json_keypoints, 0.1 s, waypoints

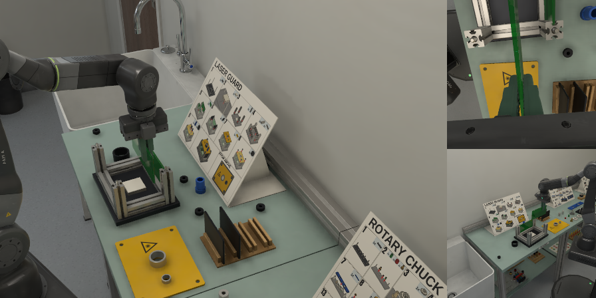R 467 -52 1106, 1 1 -100, 93 -36 0, 5. Base. Camera -224 -1004 1923, 59 58 -57, 69 -72 -1
{"arm": {"points": [465.5, -53.4, 1226.0, 455.1, -47.3, 1106.0, 478.0, -56.1, 1106.1]}, "base": [0.0, 0.0, 0.000]}

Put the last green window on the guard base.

{"arm": {"points": [453.4, -9.2, 1225.7, 443.8, -5.8, 1105.7, 462.2, -13.5, 1105.6]}, "base": [-0.1, -0.3, 0.000]}
